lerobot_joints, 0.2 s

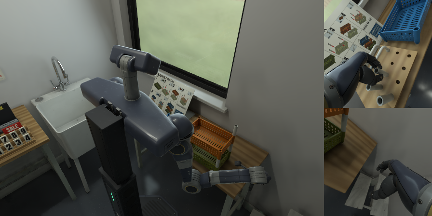R joints 51 19 4 91 29 -87 -51, 402 -480 132, 0 0 -100, 100 0 0, 76, tips 15 1 125, 24 92 126, 6 92 125, -10 40 66, -21 39 59. L joints 81 35 -51 69 61 -79 -71, 431 459 82, 0 0 -100, -83 56 0, 14, tips 15 -33 124, 24 -61 125, 6 -62 125, -10 -40 66, -21 -39 59. Torso joints 650. Base. Camera -365 -600 1138, 54 58 -62, 72 -70 -3
{"right_j1.pos": 51.3, "right_j2.pos": 18.6, "right_j3.pos": 3.6, "right_j4.pos": 91.1, "right_j5.pos": 28.5, "right_j6.pos": -86.7, "right_j7.pos": -50.6, "right_grip.pos": 79, "right_thumb_x.pos": 15.3, "right_thumb_y.pos": 1.3, "right_thumb_z.pos": 124.6, "right_index_x.pos": 23.5, "right_index_y.pos": 91.8, "right_index_z.pos": 125.7, "right_middle_x.pos": 6.2, "right_middle_y.pos": 91.9, "right_middle_z.pos": 125.1, "right_ring_x.pos": -10.0, "right_ring_y.pos": 40.4, "right_ring_z.pos": 65.8, "right_little_x.pos": -21.1, "right_little_y.pos": 39.1, "right_little_z.pos": 59.4, "left_j1.pos": 80.5, "left_j2.pos": 35.4, "left_j3.pos": -50.8, "left_j4.pos": 68.9, "left_j5.pos": 61.3, "left_j6.pos": -79.4, "left_j7.pos": -71.0, "left_grip.pos": 15, "left_thumb_x.pos": 15.2, "left_thumb_y.pos": -32.6, "left_thumb_z.pos": 124.3, "left_index_x.pos": 23.8, "left_index_y.pos": -61.5, "left_index_z.pos": 125.4, "left_middle_x.pos": 6.2, "left_middle_y.pos": -62.0, "left_middle_z.pos": 125.2, "left_ring_x.pos": -9.8, "left_ring_y.pos": -40.4, "left_ring_z.pos": 65.8, "left_little_x.pos": -21.1, "left_little_y.pos": -38.8, "left_little_z.pos": 59.4, "t1.pos": 649.8, "forward.pos": 0.0, "left.pos": 0.0, "turn_left.pos": 0.0}

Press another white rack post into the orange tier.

{"right_j1.pos": 51.3, "right_j2.pos": 18.6, "right_j3.pos": 3.6, "right_j4.pos": 91.1, "right_j5.pos": 28.5, "right_j6.pos": -86.7, "right_j7.pos": -50.6, "right_grip.pos": 79, "right_thumb_x.pos": 15.4, "right_thumb_y.pos": 1.1, "right_thumb_z.pos": 124.5, "right_index_x.pos": 23.5, "right_index_y.pos": 92.0, "right_index_z.pos": 125.7, "right_middle_x.pos": 6.2, "right_middle_y.pos": 92.1, "right_middle_z.pos": 125.1, "right_ring_x.pos": -9.7, "right_ring_y.pos": 40.5, "right_ring_z.pos": 66.6, "right_little_x.pos": -21.1, "right_little_y.pos": 39.2, "right_little_z.pos": 60.1, "left_j1.pos": 80.5, "left_j2.pos": 35.4, "left_j3.pos": -50.8, "left_j4.pos": 68.9, "left_j5.pos": 61.3, "left_j6.pos": -79.4, "left_j7.pos": -71.0, "left_grip.pos": 16, "left_thumb_x.pos": 15.2, "left_thumb_y.pos": -33.6, "left_thumb_z.pos": 124.3, "left_index_x.pos": 23.8, "left_index_y.pos": -60.5, "left_index_z.pos": 125.4, "left_middle_x.pos": 6.2, "left_middle_y.pos": -61.0, "left_middle_z.pos": 125.2, "left_ring_x.pos": -9.8, "left_ring_y.pos": -39.4, "left_ring_z.pos": 65.8, "left_little_x.pos": -21.1, "left_little_y.pos": -39.8, "left_little_z.pos": 59.5, "t1.pos": 649.8, "forward.pos": 0.0, "left.pos": -0.1, "turn_left.pos": 0.0}
